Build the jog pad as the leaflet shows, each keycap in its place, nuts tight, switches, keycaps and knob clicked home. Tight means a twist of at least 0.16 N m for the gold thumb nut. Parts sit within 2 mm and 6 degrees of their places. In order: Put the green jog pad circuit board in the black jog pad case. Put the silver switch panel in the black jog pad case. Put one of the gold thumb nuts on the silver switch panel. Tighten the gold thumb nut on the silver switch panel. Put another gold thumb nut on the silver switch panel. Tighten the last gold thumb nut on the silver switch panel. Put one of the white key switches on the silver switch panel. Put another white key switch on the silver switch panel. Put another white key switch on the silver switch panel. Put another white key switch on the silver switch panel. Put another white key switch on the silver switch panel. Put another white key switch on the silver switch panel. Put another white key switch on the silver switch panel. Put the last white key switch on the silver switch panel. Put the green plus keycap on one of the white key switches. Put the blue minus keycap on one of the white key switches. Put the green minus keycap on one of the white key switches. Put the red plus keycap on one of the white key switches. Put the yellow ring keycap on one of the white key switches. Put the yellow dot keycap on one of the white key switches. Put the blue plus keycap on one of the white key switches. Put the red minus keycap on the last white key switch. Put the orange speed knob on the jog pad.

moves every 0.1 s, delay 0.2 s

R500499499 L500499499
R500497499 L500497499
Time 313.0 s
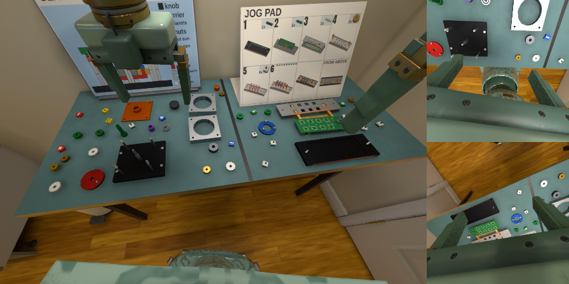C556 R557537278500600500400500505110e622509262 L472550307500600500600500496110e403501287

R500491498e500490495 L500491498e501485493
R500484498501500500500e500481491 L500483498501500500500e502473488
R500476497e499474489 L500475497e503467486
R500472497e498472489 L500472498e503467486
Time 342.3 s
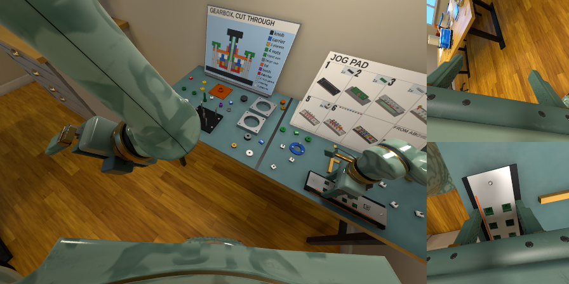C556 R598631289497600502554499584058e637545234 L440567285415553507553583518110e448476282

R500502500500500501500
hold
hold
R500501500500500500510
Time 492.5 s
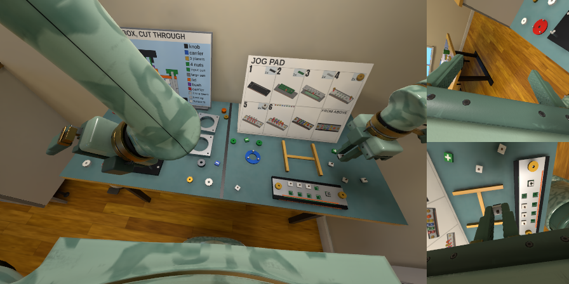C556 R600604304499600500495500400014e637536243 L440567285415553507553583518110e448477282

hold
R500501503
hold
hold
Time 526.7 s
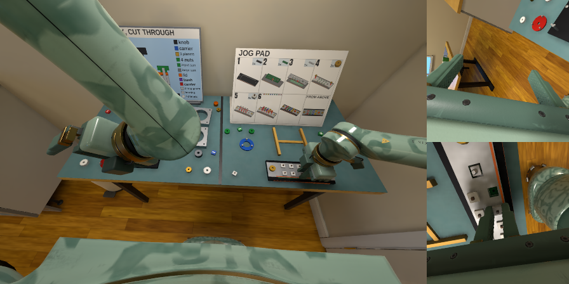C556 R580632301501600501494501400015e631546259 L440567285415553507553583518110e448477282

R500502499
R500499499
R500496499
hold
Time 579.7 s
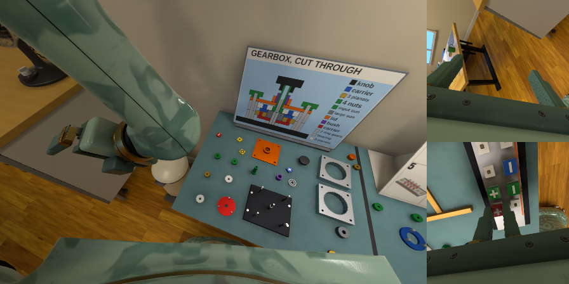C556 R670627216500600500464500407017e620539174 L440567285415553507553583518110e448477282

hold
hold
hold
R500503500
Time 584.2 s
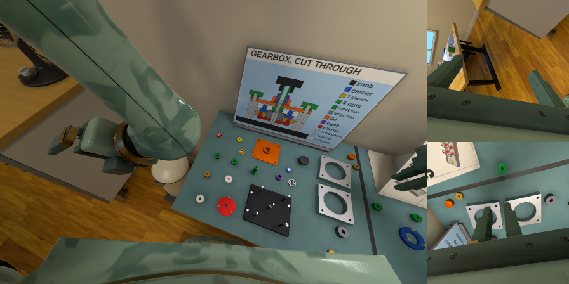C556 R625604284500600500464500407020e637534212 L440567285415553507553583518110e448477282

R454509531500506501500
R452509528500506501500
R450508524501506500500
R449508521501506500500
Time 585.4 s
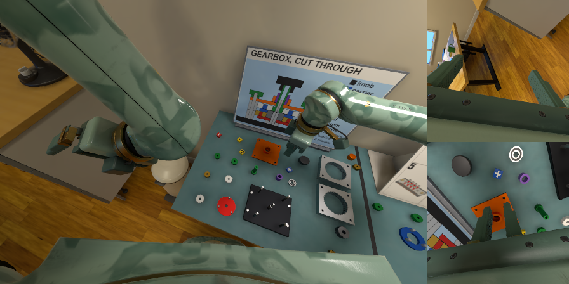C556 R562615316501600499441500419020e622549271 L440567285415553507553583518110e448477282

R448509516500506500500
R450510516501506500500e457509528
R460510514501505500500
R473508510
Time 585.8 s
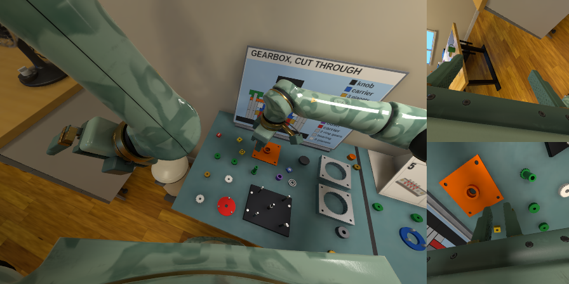C556 R540619323501600499434500425020e605555286 L440567285415553507553583518110e448477282

R487505504501501501500
hold
hold
R500500500500500500500
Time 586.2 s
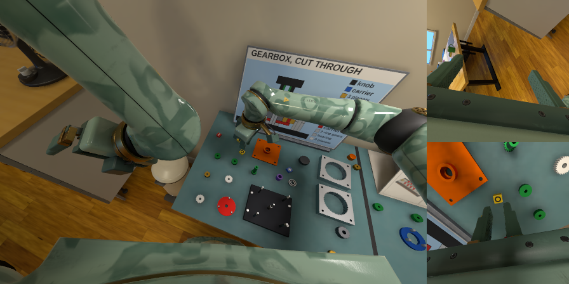C556 R530622326500600500431500427020e593558292 L440567285415553507553583518110e448477282

R500500500
hold
R501501500500500500511
R500508500500501500500
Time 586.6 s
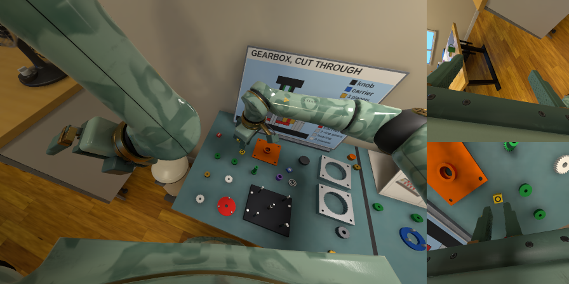C556 R530622326500600500431500427020e593558292 L440567285415553507553583518110e448477282

R500517500500502500500
R500521500500502500500
R500521500500502500500
R499518500
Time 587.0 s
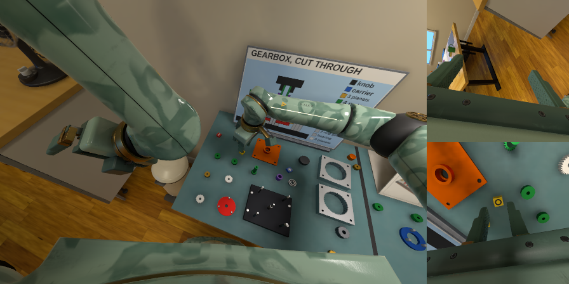C556 R530627326500600500430500429031e593560292 L440567285415553507553583518110e448477282

R499515500
R500508500
hold
hold
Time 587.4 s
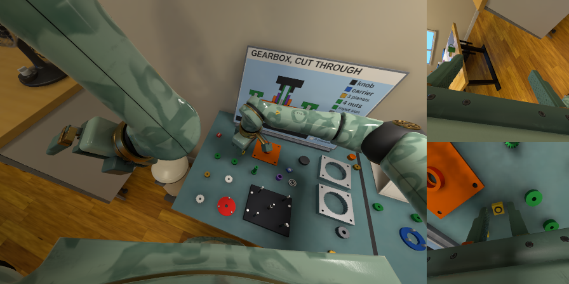C556 R530634326500600499429500430031e591564291 L440567285415553507553583518110e448477282

hold
R500500500500500500469
hold
hold
hold
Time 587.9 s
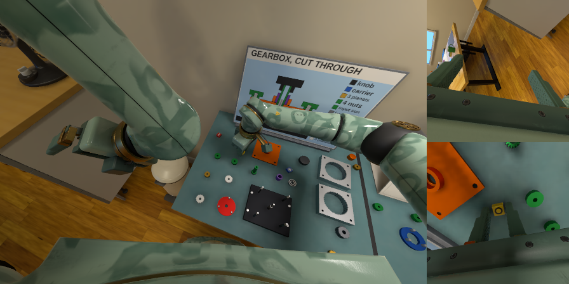C556 R530635326500600500429500430017e591565290 L440567285415553507553583518110e448477282

R500494499
R500484499
R505474495
R515468488500498500500
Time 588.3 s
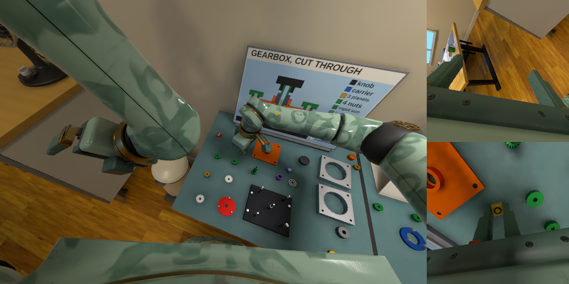C556 R530634326500600500429500430017e591565290 L440567285415553507553583518110e448477282

R527471480500497500500
R537481473500497500500
R543491468499497500500
R544497466499497500500
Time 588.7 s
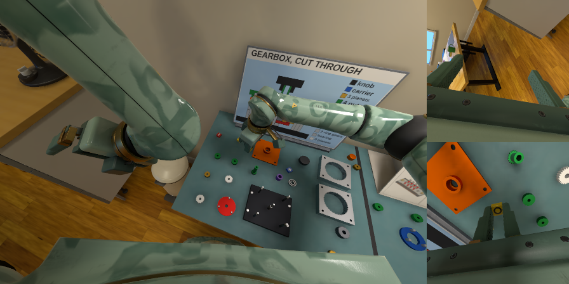C556 R536622322500600501431500428017e600558288 L440567285415553507553583518110e448477282

R545499466499496500500
R545500466499496499500
R546501466499497499500
R545501467500497500500
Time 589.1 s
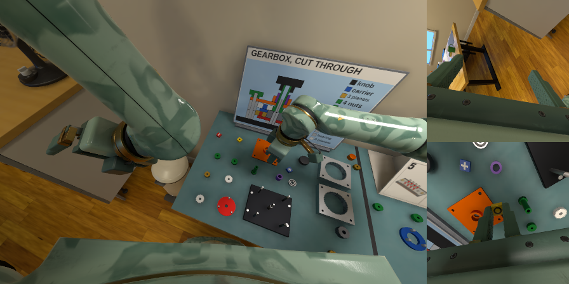C556 R554620308499600501434500425017e618555274 L440567285415553507553583518110e448477282

R545500467500497500500
R544500467500497499500
R544500466499497499500
R544500467499497500500
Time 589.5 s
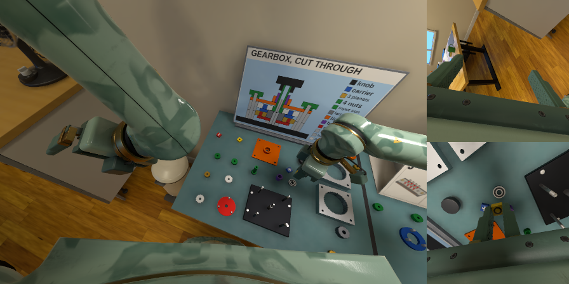C556 R573620295499600501438500422017e632550254 L440567285415553507553583518110e448477282

R545500467500497500500
R544500467500497500500
R544499467500497500500
R544500468500497499500e496477448
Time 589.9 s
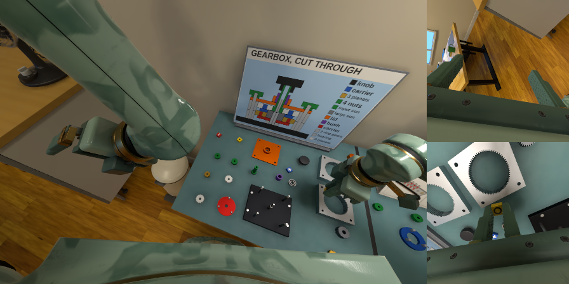C556 R592620281500600500441500419017e638540230 L440567285415553507553583518110e448477282

R545500467500497499500
R544500468500497500500
R545500467500497500500
R544500468500497499500
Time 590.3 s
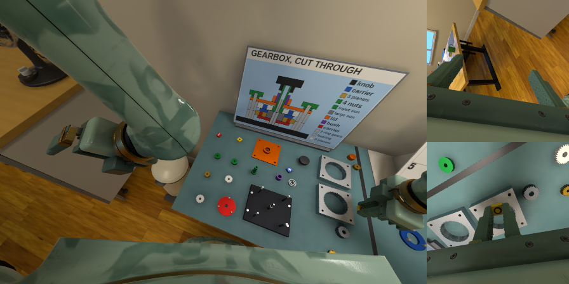C556 R611620267500600500445500416017e637530208 L440567285415553507553583518110e448477282

R545499468500497499500
R545499467500497500500
R545500467500497500500e488491479
R545500468500496499500e490495482
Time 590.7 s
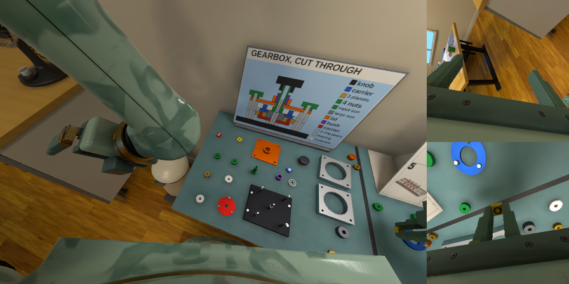C556 R630620253500600500449500414017e631522195 L440567285415553507553583518110e448477282

R545500468500496499500
R545500467500497499500
R545500467500497499500
R544499468500497499500
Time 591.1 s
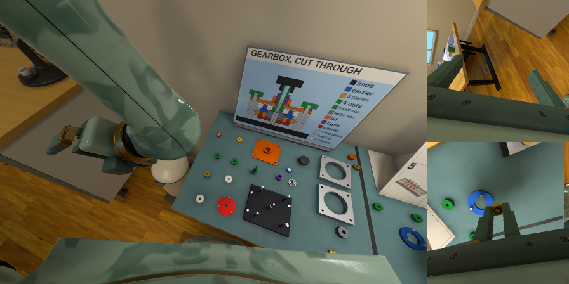C556 R648620239500600500454500411017e627519187 L440567285415553507553583518110e448477282

R544499468500497499500e500509496
R545500468500496499500e502513498
R545501468500496499500e505515503
R545500467500496499500e507516507
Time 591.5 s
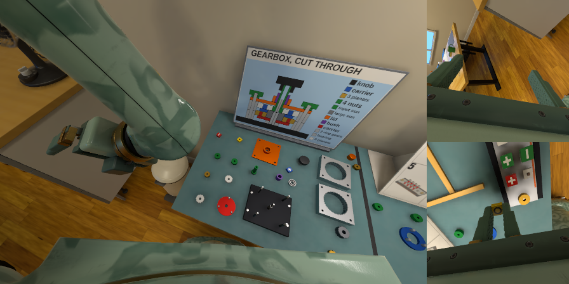C556 R667620225500600500458500409017e626520185 L440567285415553507553583518110e448477282

R542501469500497499500e508517510
R537503472499497499500e510520514
R527505481
R511506493
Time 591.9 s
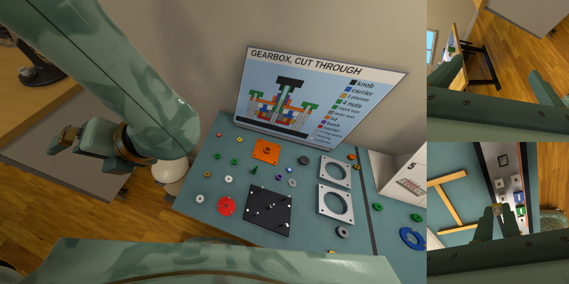C556 R686620211500600501462500407017e629527188 L440567285415553507553583518110e448477282

R499508501
R495509502
R496507503
hold
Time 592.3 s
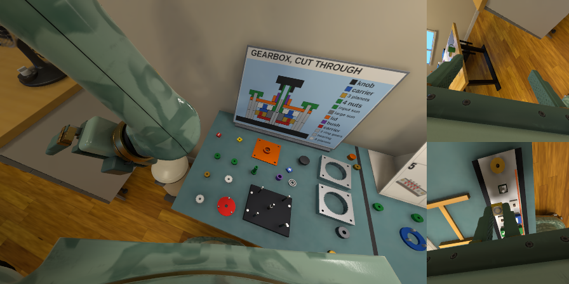C556 R692622206500600499464500407017e631532191 L440567285415553507553583518110e448476282

hold
hold
R497503500501500500500
R495506500
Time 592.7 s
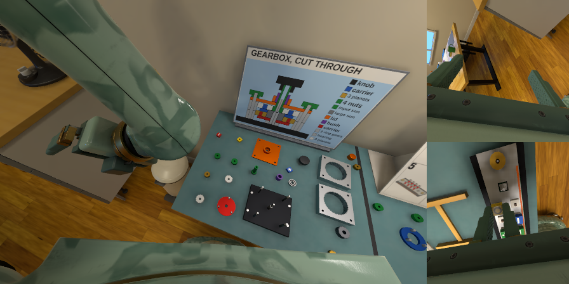C556 R691624207500600499464500407017e631532191 L440567285415553507553583518110e448477282

R495506501
R497505501
R499504500
R500503499
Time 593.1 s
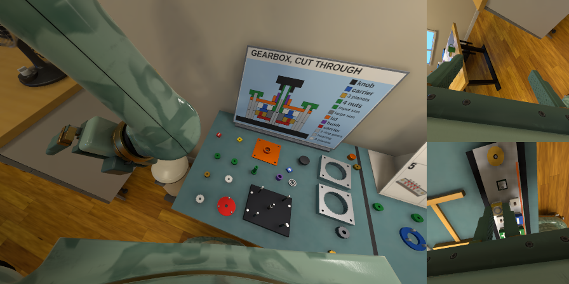C556 R690627207500600500464500407017e630533190 L440567285415553507553583518110e448477282

hold
hold
R500502500500499501500
hold
hold
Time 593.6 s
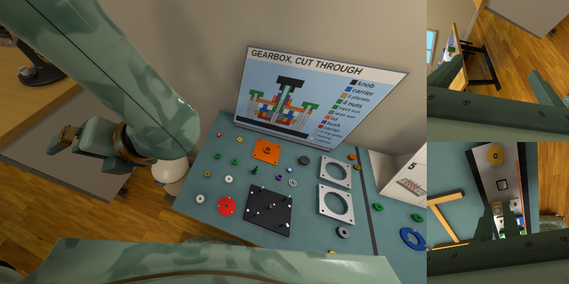C556 R690627207500600500464501407017e631533191 L440567285415553507553583518110e448477282

R500503499
R500505499
R500506499
R500507499
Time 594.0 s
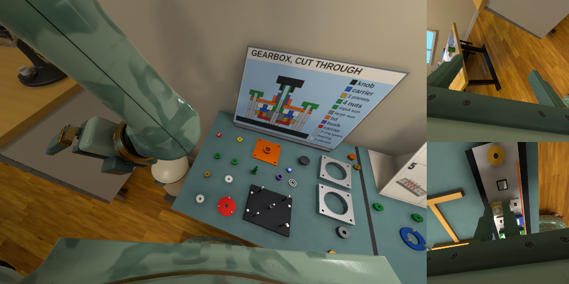C556 R690627207500600501465501406017e631534191 L440567285415553507553583518110e448477282

hold
hold
R500505499
R500502499
R500500499
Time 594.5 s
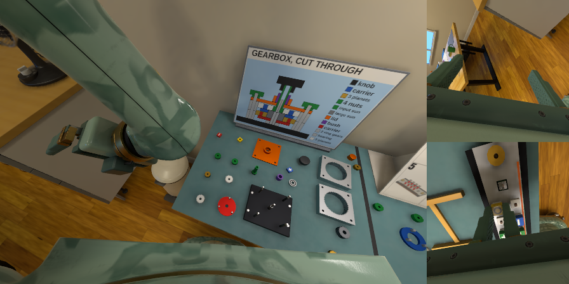C556 R690628207500600501465501407017e632534191 L440567285415553507553583518110e449477282

R500498499
hold
hold
R500497499500500499510
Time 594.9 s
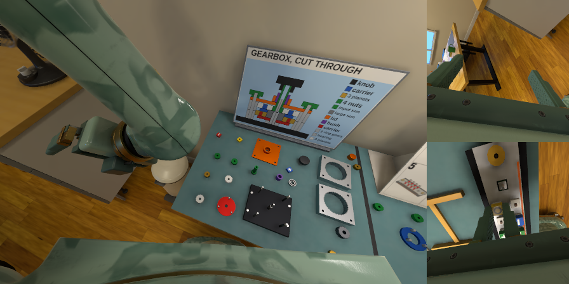C556 R690627207499600501465500406017e631534191 L440567285415553507553583518110e448476282

R500497499500500500503
hold
hold
hold
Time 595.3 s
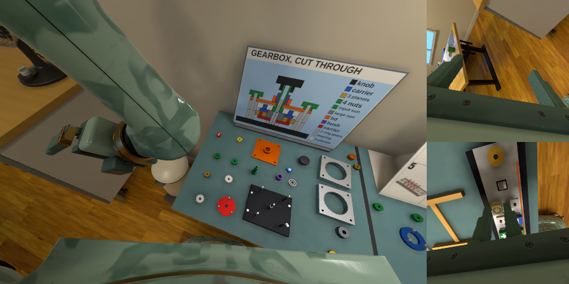C556 R690627207500600501465500406020e631533191 L440567285415553507553583518110e448476282

R499500500
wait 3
R500487500
R497477502
R483480512500497500500
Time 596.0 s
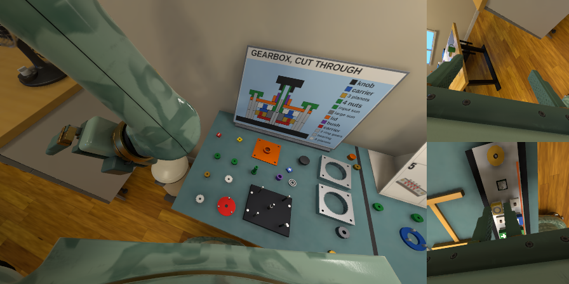C556 R690627207499600501465500406020e631533191 L440567285415553507553583518110e448477282

R468489525500494500500e491480487
R460495533500492500500e492483489
R457498536500492500500e494485494
R455499536500492500500e497487499
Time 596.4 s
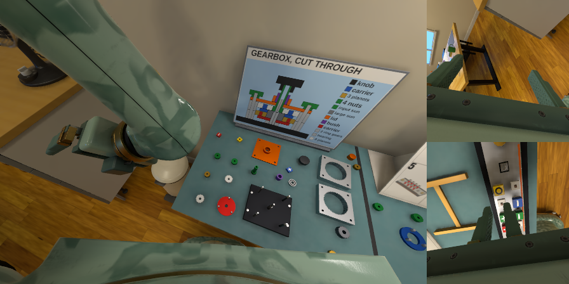C556 R683620213500600500469500405020e628526187 L440567285415553507553583518110e448477282

R454499537500492501500e499489503
R455499536500492501500e501492505
R455500535500491501500e503496508
R455500536500491501500e505498510
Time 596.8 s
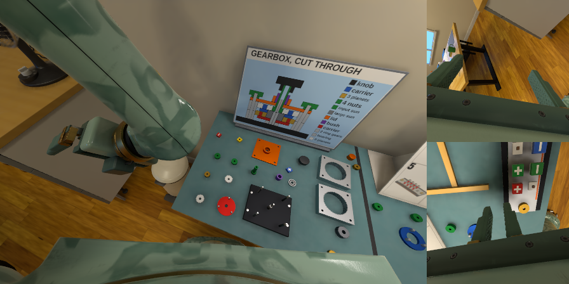C556 R665620228500600500480500402020e626520186 L440567285415553507553583518110e448477282

R455500536500492501500e507500512
R455499536500492500500e509504516
R456499535500491500500
R456500536500491501500
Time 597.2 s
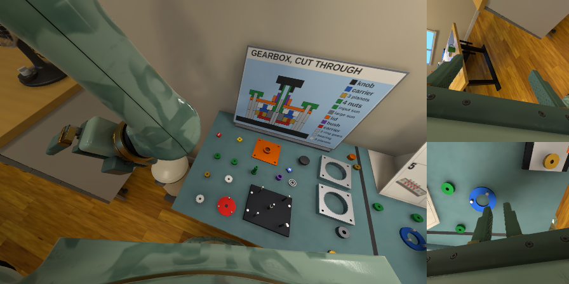C556 R646619244500600500492500400020e628518190 L440567285415553507553583518110e448477282

R456500536500492501500
R456499535500492500500
R456499535500492500500
R456499536500491501500
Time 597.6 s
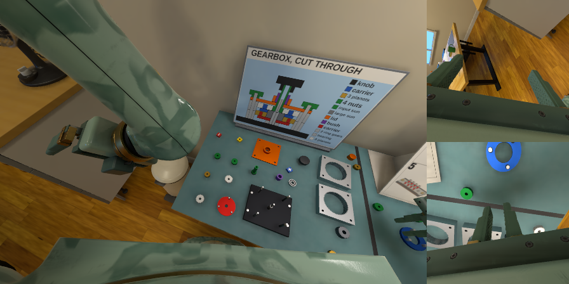C556 R628619259500600500505500400020e633522200 L440567285415553507553583518110e448477282

R455500536500491501500
R456500535500492500500
R456500535501492500500
R456499536501491500500
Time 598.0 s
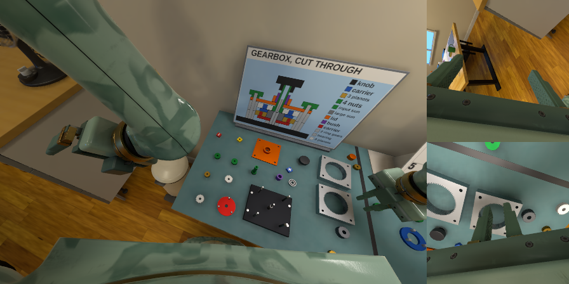C556 R609619274500600500517500402020e638532216 L440567285415553507553583518110e448477282

R456499536500491500500e492527554
R457499536500492500500
R457499536500492500500
R456500535500491500500
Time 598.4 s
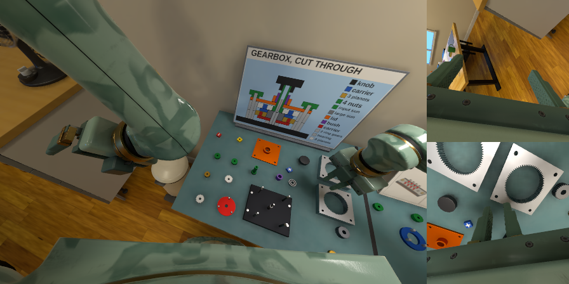C556 R590620290500600500529500404020e637544238 L440567285415553507553583518110e448477282

R456499536501491500500
R456499536501492500500
R456499536500492500500
R457499535500492500500
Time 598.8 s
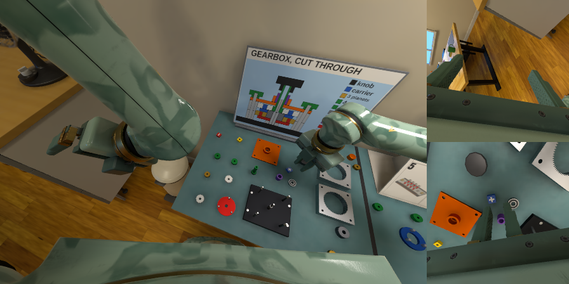C556 R572620305500600500541500409020e628553261 L440567285415553507553583518110e448477282

R457499535501492501500
R456499536501491501500
R456499536501491500500
R457501536501492500500
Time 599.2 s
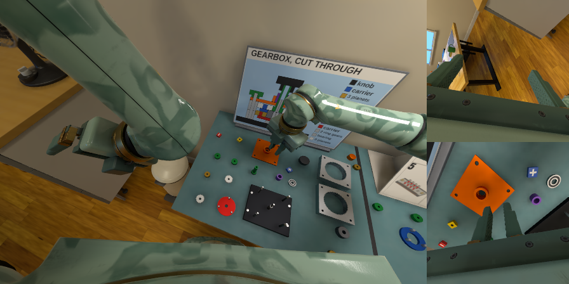C556 R554620321500600499551499414020e612556279 L440567285415553507553583518110e448477282

R459502535501492501500
R467503528501494501500
R477504519501496500500
R489504510
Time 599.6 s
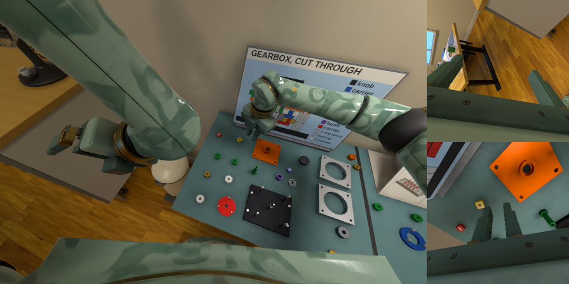C556 R535620336500600499562499421020e593557293 L440567285415553507553583518110e448477282

hold
R501500500501500501500
hold
R500501500501500500511
